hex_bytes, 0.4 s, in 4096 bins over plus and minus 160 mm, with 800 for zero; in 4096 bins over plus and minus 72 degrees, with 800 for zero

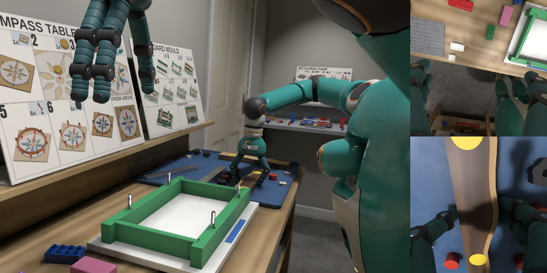R 158 336 1026, 0 100 0, -93 0 37, 51, tips 0 -33 145, 12 34 147, -12 34 146. L -93 19 393, 0 100 0, 20 0 98, 126, tips 0 75 145, 12 -74 147, -12 -74 147. Base. Camera 1218, 1 19 98, 100 -5 0

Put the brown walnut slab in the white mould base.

8047FF7CC800800800BC38008DB7918007367BE8007367BE800800800800800800000800800800800800800800800800800800800
